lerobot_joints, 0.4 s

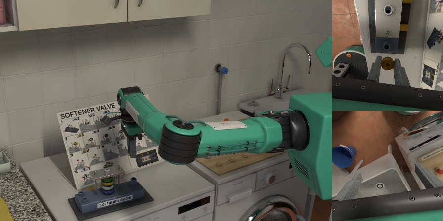R joints 82 66 -62 121 98 -109 56, 460 -332 216, 0 0 -100, 0 100 0, 110. L joints 67 118 -66 109 -78 89 88, 287 674 183, 1 -1 -100, 100 8 1, 25. Torso joints 604. Base. Camera -1030 911 869, 90 -25 -37, -26 -97 2
{"right_j1.pos": 81.9, "right_j2.pos": 66.4, "right_j3.pos": -61.8, "right_j4.pos": 121.5, "right_j5.pos": 98.4, "right_j6.pos": -109.3, "right_j7.pos": 55.7, "right_grip.pos": 100, "left_j1.pos": 66.5, "left_j2.pos": 117.6, "left_j3.pos": -65.6, "left_j4.pos": 108.6, "left_j5.pos": -78.0, "left_j6.pos": 89.1, "left_j7.pos": 87.9, "left_grip.pos": 23, "t1.pos": 604.5, "forward.pos": 0.0, "left.pos": 0.0, "turn_left.pos": 0.0}

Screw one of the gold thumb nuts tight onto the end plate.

{"right_j1.pos": 81.9, "right_j2.pos": 66.4, "right_j3.pos": -61.9, "right_j4.pos": 121.5, "right_j5.pos": 98.3, "right_j6.pos": -109.3, "right_j7.pos": 55.7, "right_grip.pos": 100, "left_j1.pos": 66.1, "left_j2.pos": 118.2, "left_j3.pos": -67.9, "left_j4.pos": 101.6, "left_j5.pos": -78.4, "left_j6.pos": 87.7, "left_j7.pos": 88.4, "left_grip.pos": 11, "t1.pos": 605.5, "forward.pos": 0.0, "left.pos": 0.0, "turn_left.pos": 0.0}
